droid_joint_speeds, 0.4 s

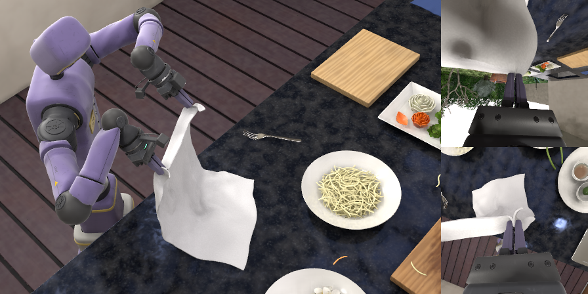R joints 84 76 -46 136 -97 108 71, 300 -254 318, 49 -16 -86, -31 -95 0, 2. L joints 108 19 -79 109 74 -89 -107, 370 -38 336, 58 -19 -79, 31 95 0, 2. Torso joints 496. Camera 503 -1168 1440, -3 66 -75, 100 -3 -6

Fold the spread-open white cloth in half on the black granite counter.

[-0.26, 0.18, -0.09, 0.24, 0.34, -0.13, 0.23, 1.00, -0.18, 0.06, -0.05, 0.27, 0.28, -0.13, 0.18, 0.94, 0.000]
